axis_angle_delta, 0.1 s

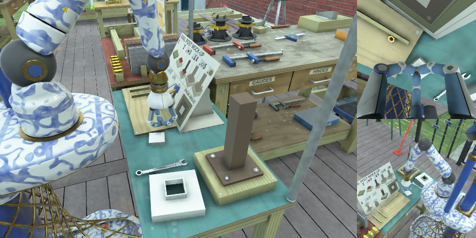R 382 108 813, -2 1 -100, 2 -100 -1, 8, tips 0 -12 132, 10 6 132, -10 6 132. Base. Camera 224 -611 1349, 25 78 -57, 95 -31 -2

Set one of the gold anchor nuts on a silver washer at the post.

position: 3.7 -3.9 1.0; rotation: 0.45 0.27 0.85 1.8; gripper: 0.0; thumb: 0.0 0.2 -0.2; index: -0.4 -0.2 -0.3; middle: 0.4 -0.2 -0.3
base: 0.0 0.0 0.0
